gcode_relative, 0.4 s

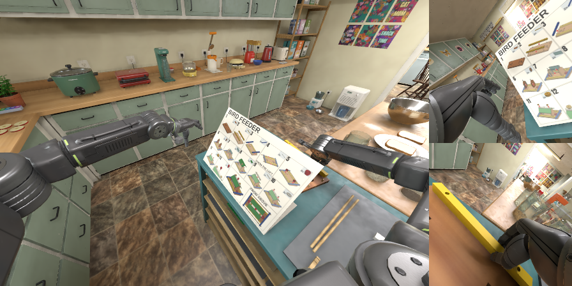R 435 -634 32, 8 1 -100, 21 -98 1, 10, tips 13 25 104, 15 48 105, 4 47 106, -10 44 102, -23 43 92. L 623 -99 190, 21 -28 -94, -56 75 -34, 81, tips 13 10 103, 18 -89 104, 3 -90 105, -11 -90 102, -24 -88 86. Base. Head -18 40. Camera 135 -30 560, 73 -24 -64, -32 -95 0

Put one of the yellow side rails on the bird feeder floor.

T1 G91 G1 X0.3 Y-0.1 Z2.7 A0.0 B0.0 C0.0 S0.0
